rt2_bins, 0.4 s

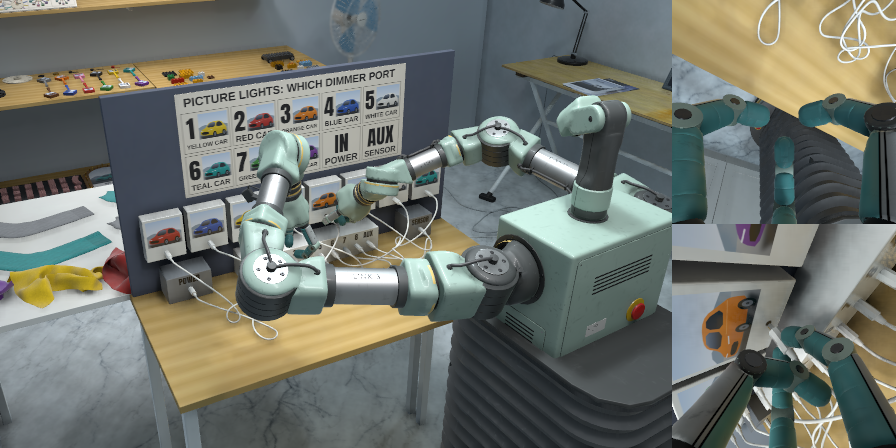R 668 142 131, 72 12 -68, -69 22 -69, 19, tips 0 28 102, 6 2 147, -17 7 151. L 409 402 231, 15 -8 -99, 86 -49 17, 28, tips 0 22 133, 19 -11 132, -19 -11 132. Base. Camera -650 927 924, 76 -46 -47, -51 -86 0

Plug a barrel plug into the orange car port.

0 131 127 129 128 128 128 247 128 128 128 128 128 128 128 128 128 128 128 128 128 128 128 204 128 128 128 128 128 128 128 128 128 128 128 128
